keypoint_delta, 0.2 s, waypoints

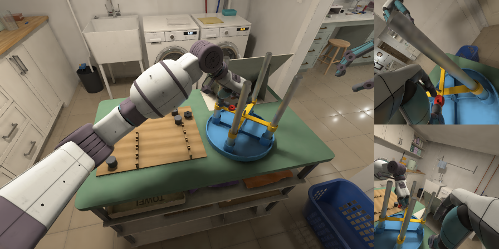R 490 266 452, -37 92 15, -49 -33 81, 41, tips 21 27 153, 30 88 155, 6 89 154. L 183 438 532, 5 97 24, -100 4 4, 10, tips 24 -36 134, 27 -75 135, 9 -56 79. Base. Head 6 46. Camera 618, 0 72 70, 100 0 0

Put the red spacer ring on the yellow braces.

R501501500499499499499499499t500499500i500500500m500500500 L540500509510500501490500503t500497498i501505498m500500500 B500501500
